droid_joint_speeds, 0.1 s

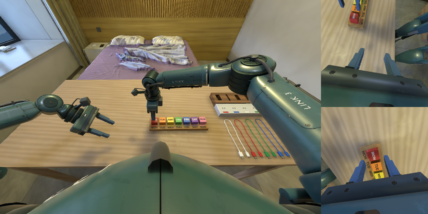R joints 90 4 -108 78 -86 72 -17, 464 37 98, 0 1 -100, 100 0 0, 50. L joints 64 80 -84 116 121 -54 104, 353 229 133, -2 -69 -72, -100 5 -2, 54. Torso joints 382. Base. Head 0 48. Camera 108 0 548, 67 0 -74, 0 -100 0

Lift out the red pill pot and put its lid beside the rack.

[0.00, 0.00, 0.00, 0.00, 0.00, 0.00, 0.00, 0.55, -0.04, 0.02, -0.02, -0.01, 0.06, 0.05, -0.03, 0.51, 0.000, 0.000, 0.000, 0.00, 0.00, 0.00]
